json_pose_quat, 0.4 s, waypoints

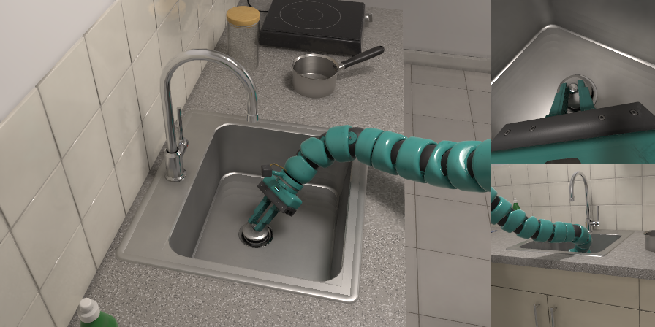R 475 -688 43, 72 1 -69, 2 -100 0, 19. Camera 965 22 1040, -40 -62 -68, -84 54 0
{"arm": {"position": [0.475, -0.688, 0.043], "rotation": [0.005, -0.921, -0.006, -0.391], "gripper": 0.019}}

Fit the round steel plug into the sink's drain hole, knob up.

{"arm": {"position": [0.475, -0.688, 0.024], "rotation": [0.002, -0.921, -0.006, -0.389], "gripper": 0.000}}
